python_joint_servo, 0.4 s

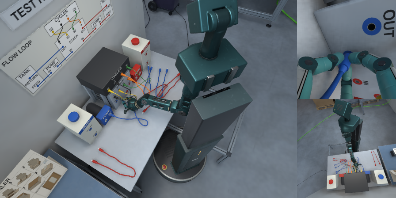R joints -47 -5 91 23 -48 31, 391 338 864, 78 51 -38, 60 -42 68, 10, tips 0 -13 152, 11 6 152, -12 7 151. Torso joints 760. Base. Camera -347 330 2055, 49 -13 -86, -35 -93 -6
arm.servo_j([-0.829, -0.083, 1.580, 0.404, -0.837, 0.548])
arm.gripper.move(0.010)
arm.move_thumb(0.000, -0.013, 0.152)
arm.move_index(0.011, 0.006, 0.152)
arm.move_middle(-0.012, 0.007, 0.151)
torso.move(0.760)
base.move(0.000, 0.000, 0.000)

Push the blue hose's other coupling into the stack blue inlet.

arm.servo_j([-0.812, -0.035, 1.483, 0.463, -0.759, 0.456])
arm.gripper.move(0.024)
arm.move_thumb(0.000, 0.014, 0.135)
arm.move_index(-0.023, -0.013, 0.124)
arm.move_middle(0.019, -0.011, 0.126)
